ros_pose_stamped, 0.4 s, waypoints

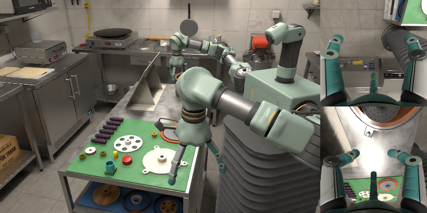R 211 -704 178, 0 -1 -100, -39 92 -1, 75, tips 0 -45 147, 39 23 147, -39 23 147. L 490 234 304, 0 0 -100, 0 -100 0, 142, tips 0 82 147, 71 -41 147, -71 -41 147. Base. Camera 713 754 779, -23 -86 -46, -96 27 -3
right_pose: {position: {x: 0.2111, y: -0.7043, z: 0.1783}, orientation: {x: 0.198, y: -0.980, z: 0.005, w: 0.001}}
right_gripper: {position: 0.0748}
right_thumb: {thumb_x: 0.0000, thumb_y: -0.0455, thumb_z: 0.1469}
right_index: {index_x: 0.0392, index_y: 0.0227, index_z: 0.1466}
right_middle: {middle_x: -0.0392, middle_y: 0.0227, middle_z: 0.1469}
left_pose: {position: {x: 0.4900, y: 0.2343, z: 0.3036}, orientation: {x: -1.000, y: 0.000, z: 0.000, w: 0.000}}
left_gripper: {position: 0.1421}
left_thumb: {thumb_x: 0.0000, thumb_y: 0.0820, thumb_z: 0.1466}
left_index: {index_x: 0.0711, index_y: -0.0411, index_z: 0.1465}
left_middle: {middle_x: -0.0711, middle_y: -0.0411, middle_z: 0.1465}
base: {forward: 0.0000, left: 0.0000, turn_left: 0.000}

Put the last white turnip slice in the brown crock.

right_pose: {position: {x: 0.3308, y: -0.5891, z: 0.1473}, orientation: {x: 0.214, y: -0.977, z: 0.002, w: 0.001}}
right_gripper: {position: 0.0746}
right_thumb: {thumb_x: 0.0000, thumb_y: -0.0457, thumb_z: 0.1469}
right_index: {index_x: 0.0396, index_y: 0.0228, index_z: 0.1467}
right_middle: {middle_x: -0.0392, middle_y: 0.0230, middle_z: 0.1471}
left_pose: {position: {x: 0.4901, y: 0.2344, z: 0.3037}, orientation: {x: -1.000, y: 0.000, z: 0.000, w: -0.001}}
base: {forward: -0.0001, left: 0.0000, turn_left: 0.000}
